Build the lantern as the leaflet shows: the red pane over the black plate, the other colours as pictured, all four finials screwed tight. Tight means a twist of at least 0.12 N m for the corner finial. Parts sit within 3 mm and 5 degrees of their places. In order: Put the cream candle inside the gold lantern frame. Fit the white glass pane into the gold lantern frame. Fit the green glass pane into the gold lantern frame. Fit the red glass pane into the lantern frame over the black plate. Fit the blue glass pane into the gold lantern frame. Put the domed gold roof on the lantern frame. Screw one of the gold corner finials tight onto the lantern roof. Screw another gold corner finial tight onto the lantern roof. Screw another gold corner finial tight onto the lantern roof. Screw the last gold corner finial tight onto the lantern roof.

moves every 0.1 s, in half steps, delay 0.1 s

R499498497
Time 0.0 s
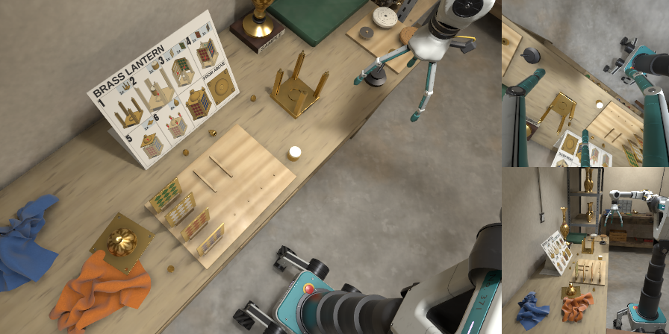C567 R610675384500600500440500420175t500404700i583548700m417548700e694604355

B503503500
B512512500
R497496496 B523524500
B533534500
R486492488 B539540500
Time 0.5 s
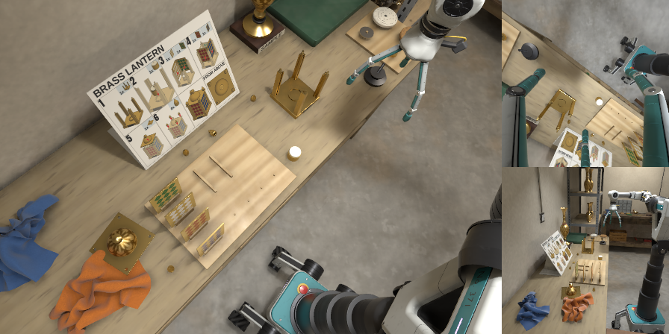C567 R599675383499600500440499420175t500404700i583548700m417548700e682604354

B540541499
B536536499
B528528500
B518516501
hold
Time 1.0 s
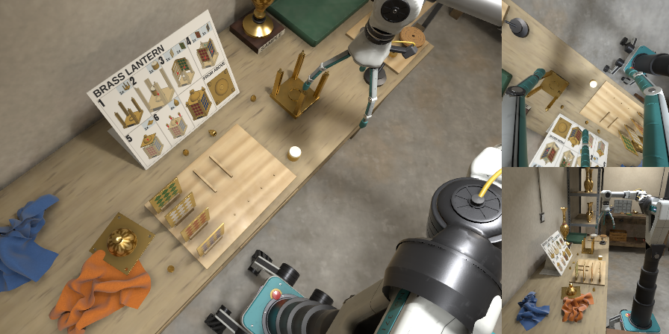C567 R574674377501600500440501420175t500404700i583548700m417548700e659604349

hold
hold
hold
hold
hold
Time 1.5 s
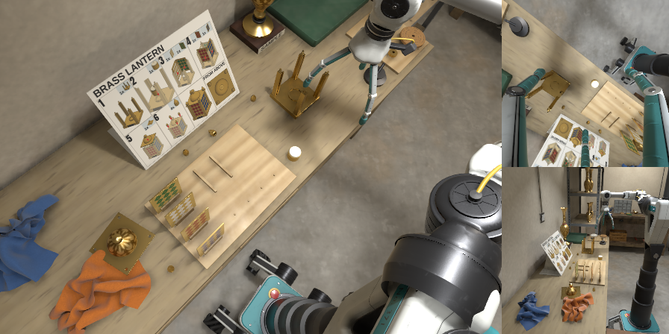C567 R576676380500600499440499420175t500404700i583548700m417548700e660604350

hold
hold
hold
hold
R491524491t500501500i499499500m501499500
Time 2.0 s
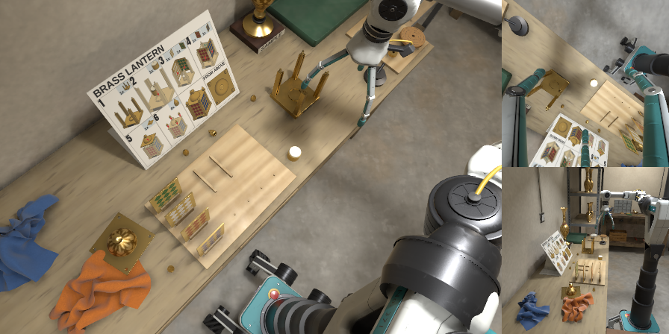C567 R575675379500600500440500420175t500404700i583548700m417548700e659604350

R481554484499500502500t500507500i494497500m506497500
R471590477496500503500t500512500i490494500m510494500
R468614475496500504500t500511500i490495500m510495500
R466626474496500504500t500511500i491495500m509495500
R466630474496500504500t500511500i491495500m509495500
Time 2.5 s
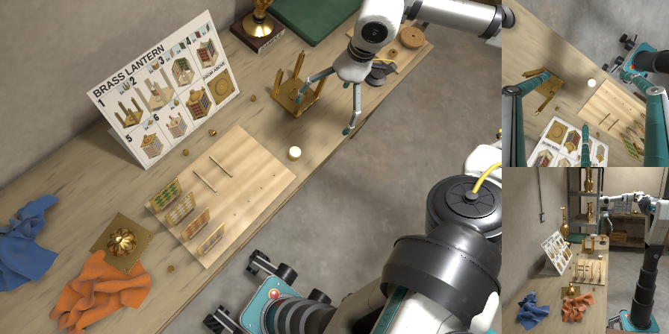C567 R570693375498600497440497420149t500419700i570541700m430541700e655607354

R468630475496500504500t500511500i491494500m509494500
R468632475496500504500t500511500i491494500m509494500
R469632476496500504500t500511500i491494500m509494500
R469630476496500504500t500511500i490495500m510495500
R475614479496500504500t500511500i490495500m510495500
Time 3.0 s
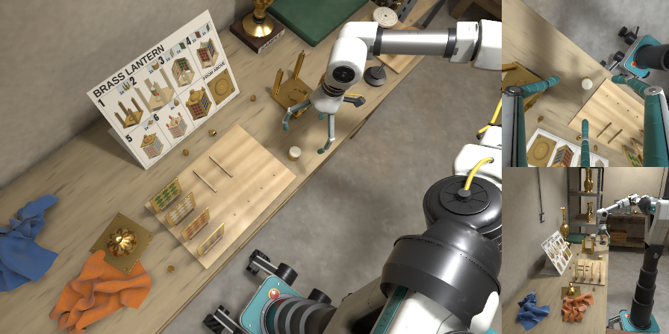C567 R563722370496600493440492420112t500438700i555531700m445531700e647616361

R480594481t500511500i490495500m510495500
R488562488t500511500i490494500m510494500
R495538493t500512500i490494500m510494500
R499518497t500512500i490494500m510494500
R499508497t500504499i495497499m505497499
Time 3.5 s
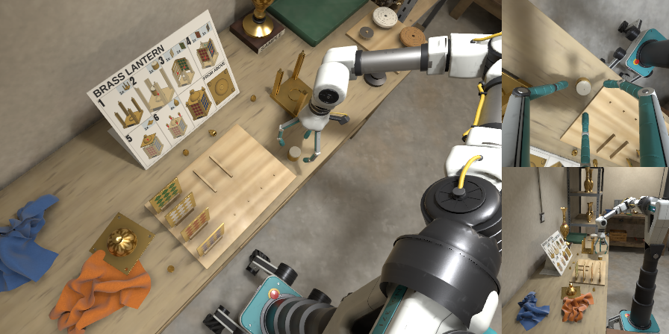C567 R560736368494600492440490420075t500458700i539522700m461522700e642622364

Rt500519496i476486495m524486495
R499500497t500502500i497498500m503498500
Rt500511499i487492498m513492498
Rt500492502i509505502m491505502
hold
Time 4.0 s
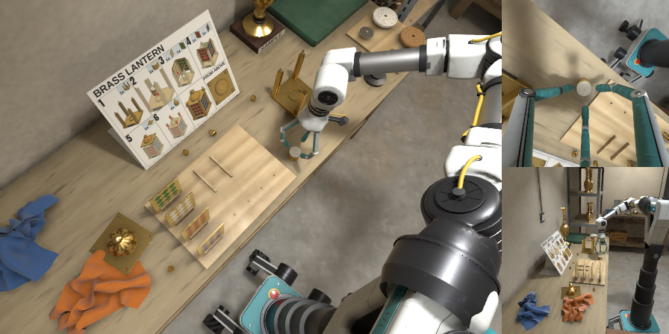C567 R560737368494600492440490420045t500469698i524514698m476514698e642622364

hold
hold
R500496496
R501494494
R499494493
hold
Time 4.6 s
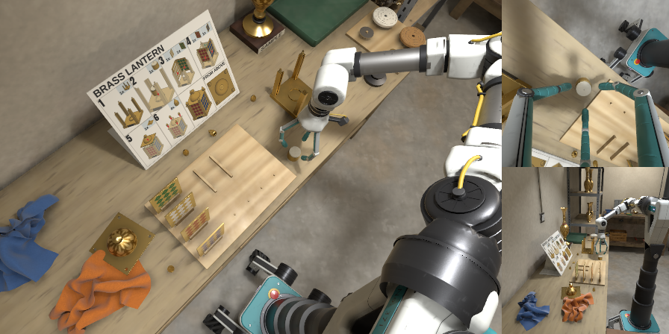C567 R560736368494600492440490420063t500462700i533519699m467519699e642622364

hold
hold
R501514498
R500532500
R500550500
R500556500
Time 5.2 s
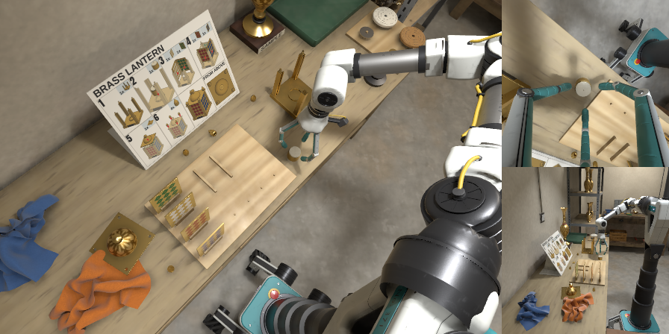C567 R560740368494600492440490420063t500462700i533519699m467519699e640624365

R501550498
R501538498501500503500
R499522497
R499510497
hold
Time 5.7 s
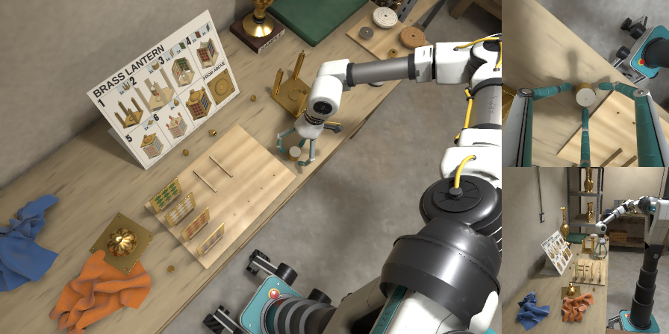C567 R560749368494599492441490420063t500462700i533519699m467519699e638628365

hold
Rt500503500i498499500m502499500
Rt500505500i496498500m504498500
Rt500505500i496498500m504498500
Rt500505500i496498500m504498500
Rt500505500i496498500m504498500
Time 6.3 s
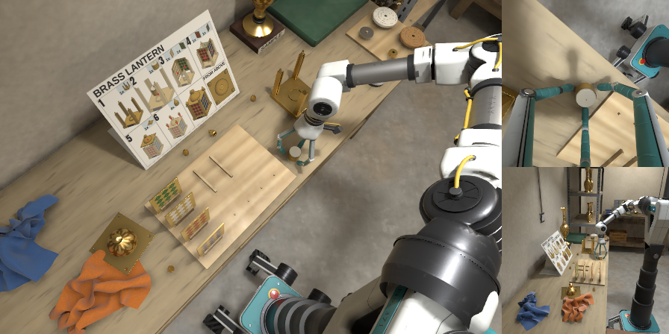C567 R559749368493599492441490420054t500467700i529517699m471517699e638628365

Rt500505500i496498500m504498500
Rt500505500i496498500m504498500
Rt500505500i496498500m504498500
Rt500505500i496498500m504498500
Rt500501500i500499500m504498500
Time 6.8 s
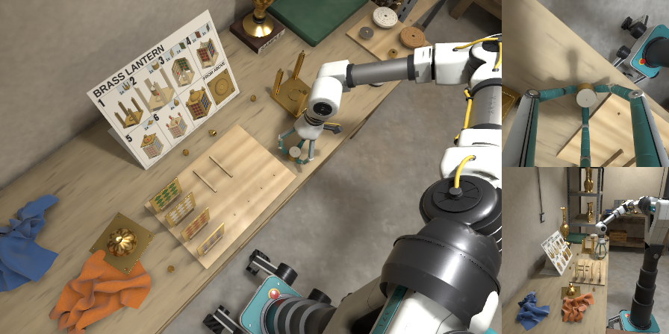C567 R560749368493599492441490420040t500474700i524514700m477514699e638628365

Rt500502499i498498499m501499499
Rt500509497i490494497m509495497
Rt500515496i482490495m516490495
Rt500518495i478487493m521488493
hold
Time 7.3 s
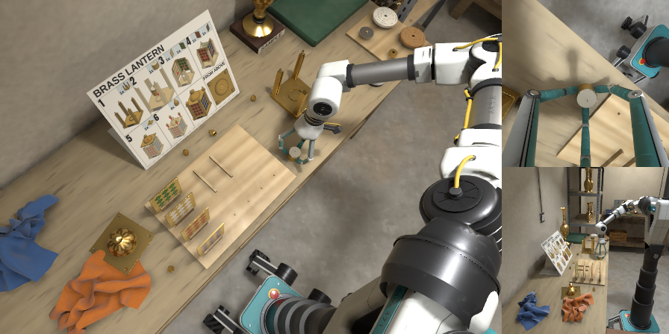C567 R560749368493599492441490420037t500477699i522514699m479513699e638628365

Rt500516495m520488493
hold
R499486497
R501464498500502500500
R501434503
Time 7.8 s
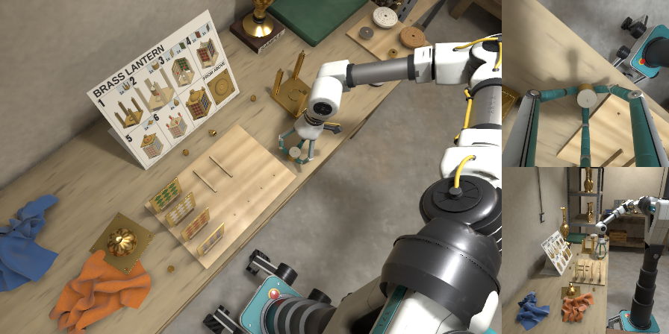C567 R559747368493599492440490420036t500477699i522514699m479513699e639627365

R502406510500504500500
R502388523500504500500
R505382536500506500500
R503382553500506500500
R505390567500506500500
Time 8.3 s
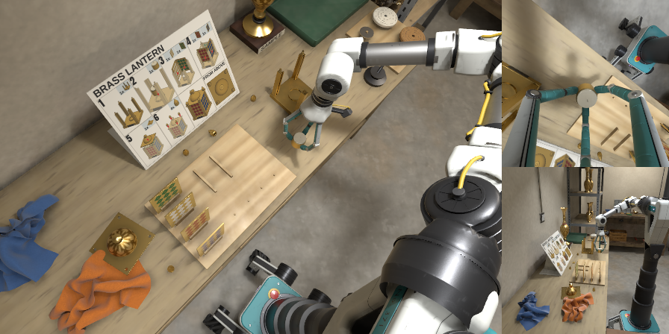C567 R560726374493599492438490423036t500477699i522514699m479513699e645618362

R505398580500506500500
R508408589498506499500
R508418597499508497500
R509426605501508498500
R508438611500508500500t500515496i479486492m521489493
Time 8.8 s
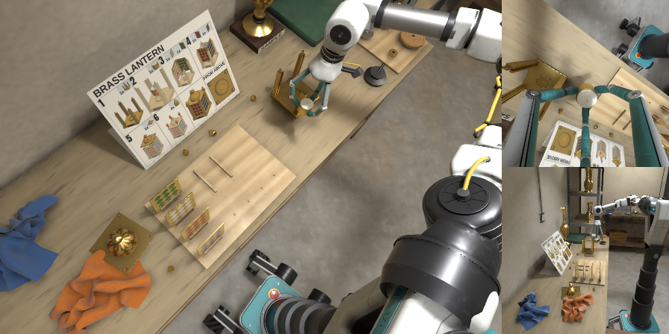C567 R561707394493599492434490426036t500477699i522514699m479513699e645615362

R508448615502506501500
R509468618500506500500
R508488620503506499500e449528531
R507514604503506499500
R506536574503504499500
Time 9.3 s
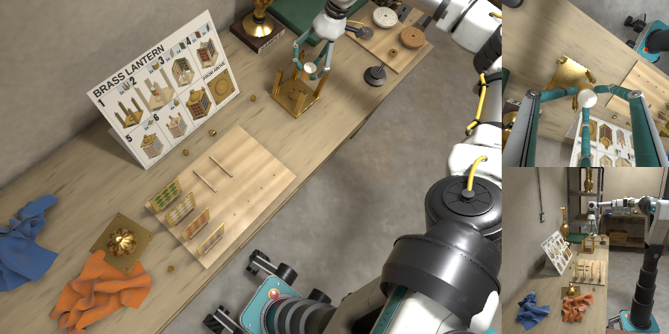C567 R563702419492599492430489429036t500477699i523514699m479513699e636621367

R506544538
R502538514503502499500
R502522501
R500512496
hold
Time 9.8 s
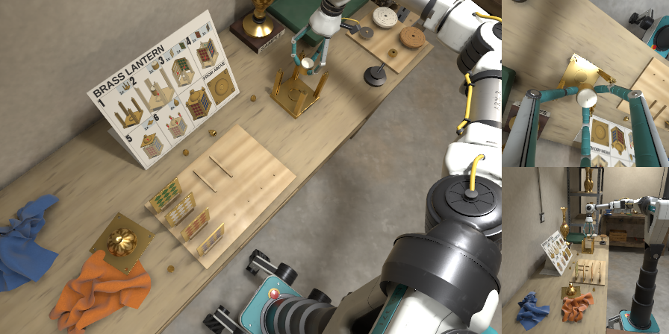C567 R564709425493599493429490430036t500477699i523514699m479513699e633623368

hold
R499498497
hold
hold
Ri478487492m520488493
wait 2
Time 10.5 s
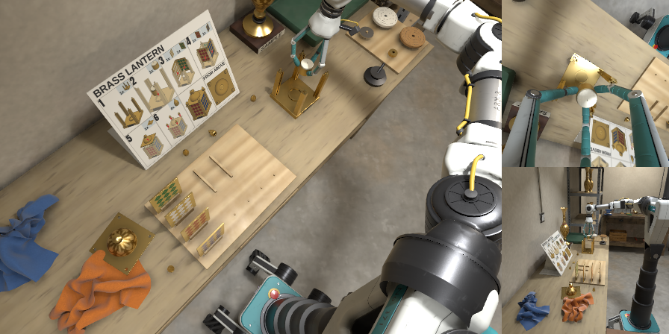C567 R563710425493599493429490430036t500477699i522514699m479513699e633623368

R499520497501500498500
R497548501502500496500
R497578501501500494500
R496594500502500492500
R497604496503500490500
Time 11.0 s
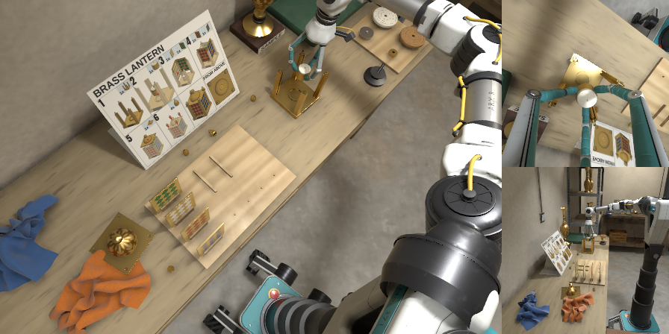C567 R563721425496600493429492430036t500477699i522514699m479513699e629627370

R497604496503500490500
R500592496502500492500
R500574496503500495500
R500546496
R500522496
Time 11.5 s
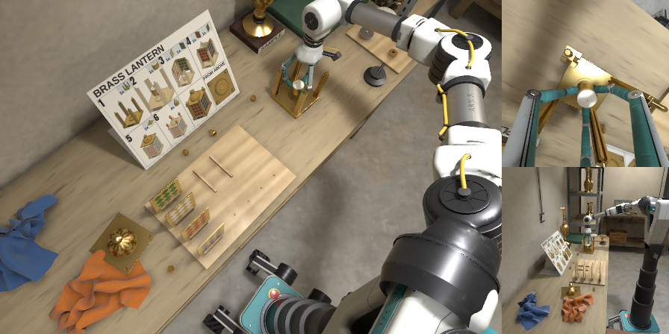C567 R563740425501600494429497430036t500477699i522514699m479513699e623635371

R499504497501500498500
R499498497
hold
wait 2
R502498496
R501502498502498501500
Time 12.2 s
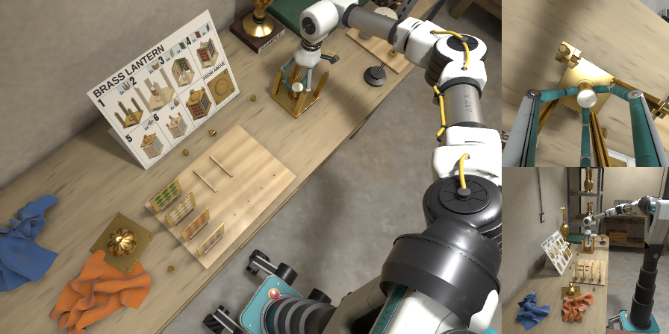C567 R563741425502600495429498430036t500477699i522514699m479513699e622636371

R501506498
R501506498
R501506498
R501506498
R500506496
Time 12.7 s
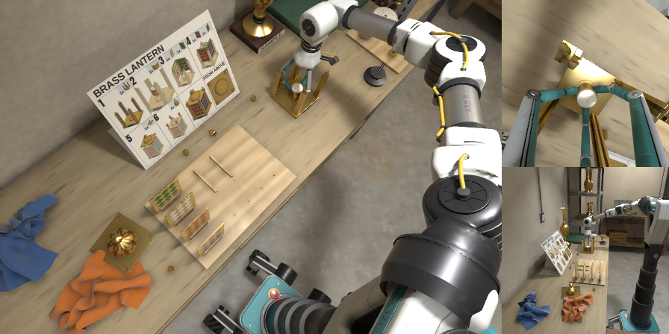C567 R563743426502600495429498429036t500477699i522514699m479513699e622636371

R500506496
R500506496
R499506497
R499504497
Rt500514496i477488492m521489493
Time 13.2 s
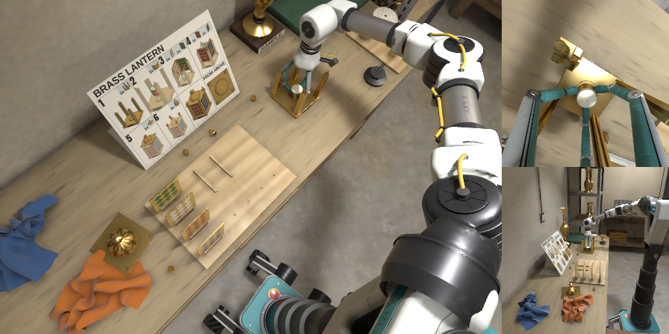C567 R563745426502600495429498429036t500477699i522514699m479513699e621637371

hold
hold
R500496496
hold
hold
hold
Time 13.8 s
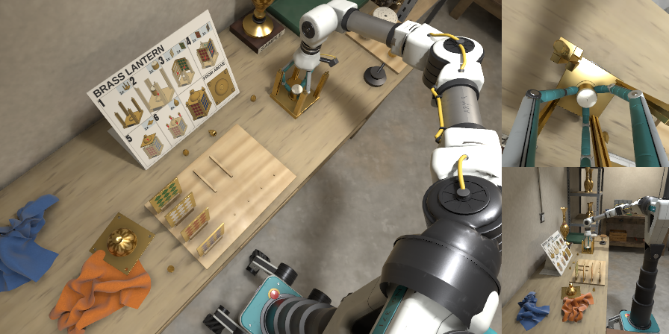C567 R563745426502600495429498429036t500477699i522514699m479513699e621637371

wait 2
Rt500507498i488494496m510494497
R500498496t500501500i500500501m500500501
Rt500499500i501500500m499501500
Rt500499500i501501500m499501500
R499498497t500498499i501501499m499501499
Rt500498500i502501500m498501500
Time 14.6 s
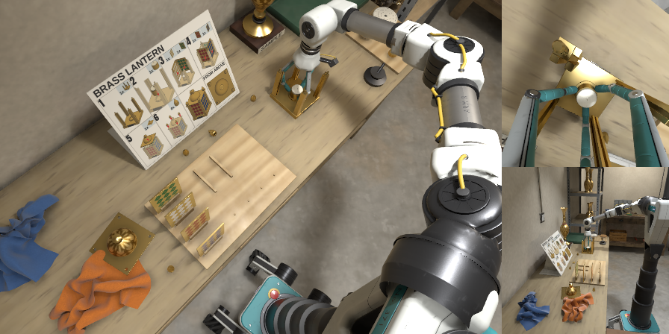C567 R563745426502600495429498429041t500475699i524515699m477514699e621637371

Rt500493500i505503500m495503500
Rt500493501i504502501m495502501
Ri502501500
Ri501500500
R500484496m499500500
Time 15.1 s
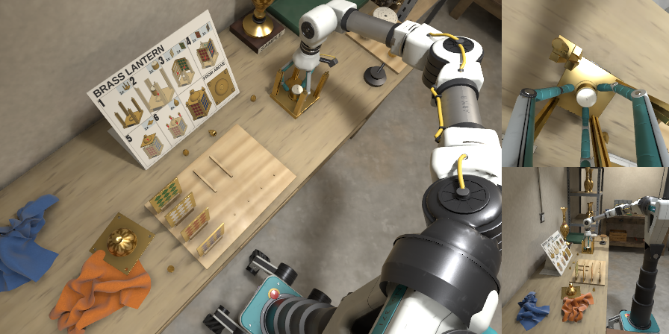C567 R563745426502600495429498429053t500467700i529517700m472517700e621637371

R500462496
R501430498
R501402498
R501380498
R500366496
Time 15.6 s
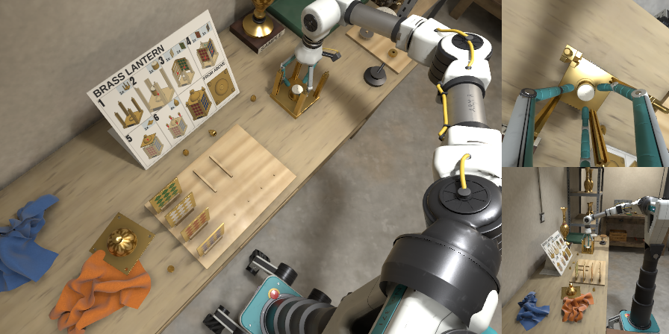C567 R563733426502600495429498429054t500467700i529517700m471517699e625631371

R497360492t500506500i495497500m505497500
R492362485498496499500t500511500i490494500m510494500
R474384463498486499500t500512500i490494500m510494500
R447418431500476500500t500502500i498499500m502499500
R424454405500466500500t500506498i493496498m508496498
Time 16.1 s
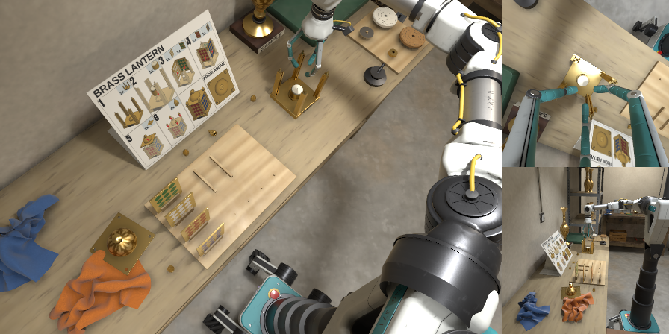C567 R561707422502600495432498426031t500479700i520511699m481511699e629624370

R414474390500460500500t500503500i498499500m502499500
R409484386499456502500i497498500m503498500
R410488384499456502500t500503500i495497499m505497499
R412492385499454502500t500501500i499499500m501500500
R411494382499454502500e448518515
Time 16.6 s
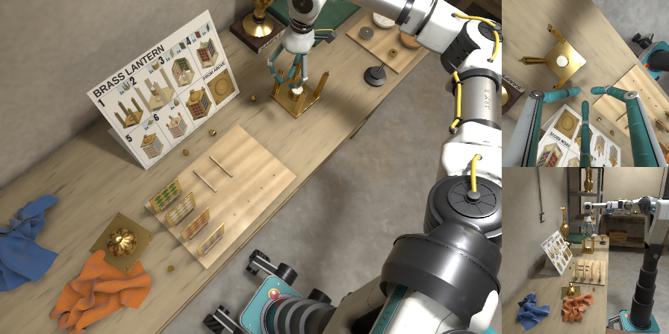C567 R542702400502600497457498410019t500483699i514508698m487508698e624627372

R410496384499452502500i502501501e441516516
R410498384499452502500
R412498385499450502500t500499500
R412498385499450502500
R412500385500450500500
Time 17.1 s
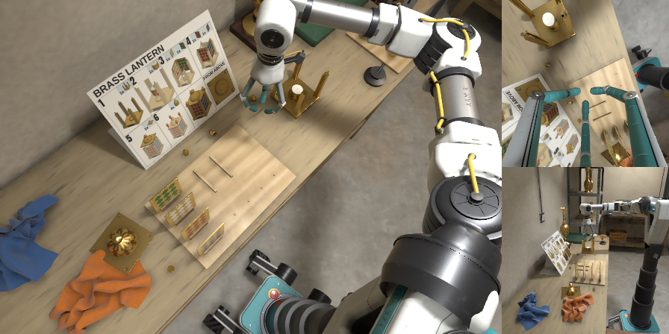C567 R523702376502600497491498400023t500482699i516509699m485509699e608631375

R410502384499450502500
R411502382499450502500
R412504385499452502500
R412504385501452503500
R412506385501452503500e391520486
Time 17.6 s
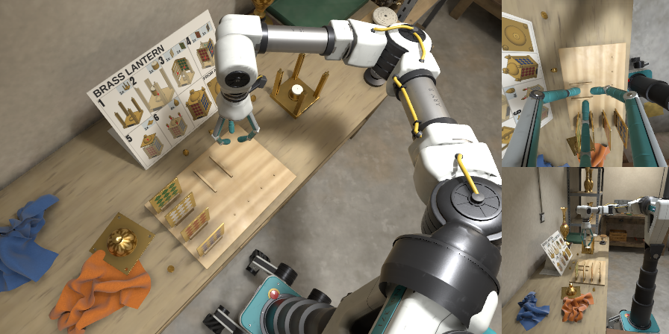C567 R504703352502600498528497404023t500482699i516509699m485509699e585638375

R412506385499454502500e387516480
R412508385499456502500e386516473
R412510385499456502500e385516466
R411514387499458502500
R420518396499462502500
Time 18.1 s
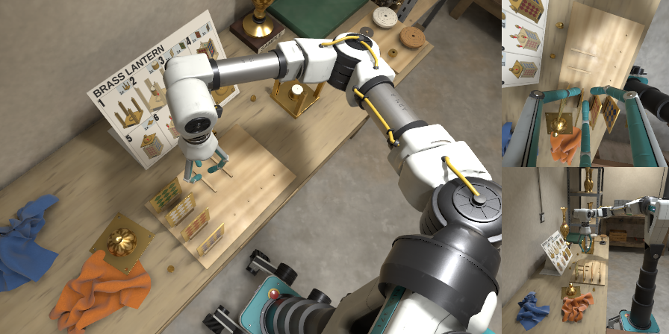C567 R485705329502600499558498419023t500482699i516509699m485509699e559641369

R433524414499468502500
R454526439499478502500
R477526466
R494520486
R502514496
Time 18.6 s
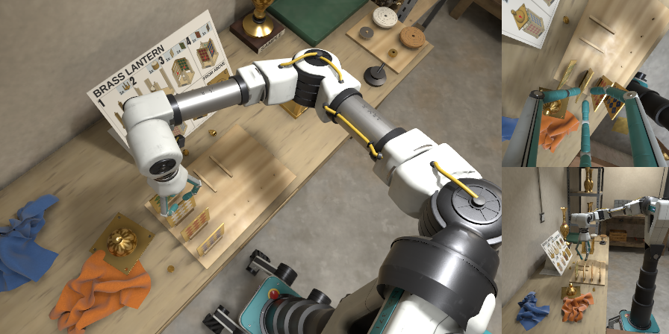C567 R474710314502600498572497431023t500482699i516509699m485509699e547644362

hold
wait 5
R501498498
hold
hold
R500514496500498500500
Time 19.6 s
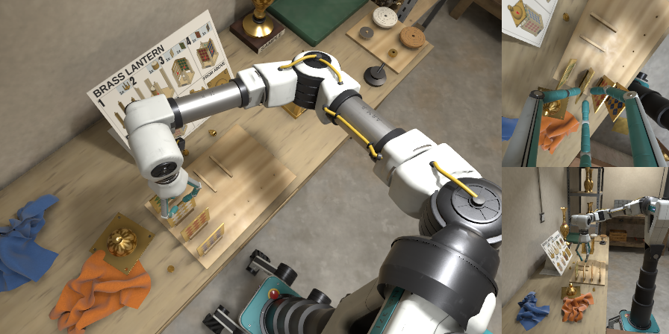C567 R474712314502600498572498431023t500482699i516509699m485509699e548645362

R498532495
R500548496
R499554497500498500500
R499548497
R499538497
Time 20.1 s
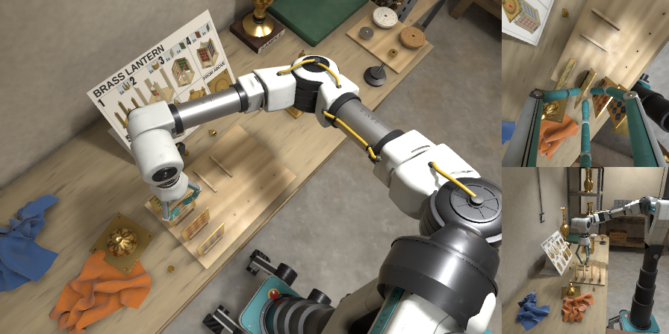C567 R474720314502600498573497432023t500482699i516509699m485509699e549649361

R501522498
R502512496
hold
hold
hold
